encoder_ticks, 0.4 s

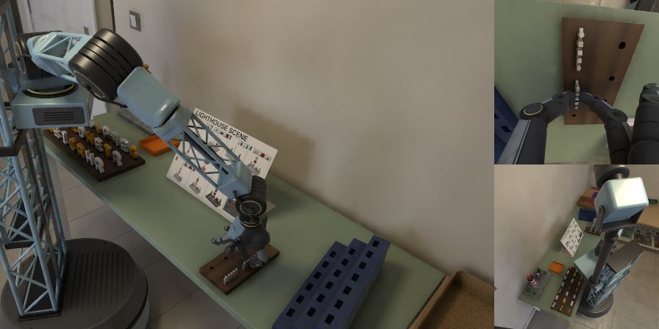R joints 68 72 37 85 -42 39 -142, 621 -471 50, 10 15 -98, -56 83 7, 3, tips 0 -14 176, 30 119 162, 0 12 179, -30 125 157. Torso joints 640. Base. Camera 331 -1312 951, 24 81 -54, 97 -24 8
2820,2865,2467,3018,1576,2492,437,3,0,-14,176,30,119,162,0,12,179,-30,125,157,640,0,0,2048

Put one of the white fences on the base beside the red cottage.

2827,2836,2476,3045,1582,2498,439,0,0,-7,172,30,115,165,0,0,173,-30,117,164,640,0,0,2048
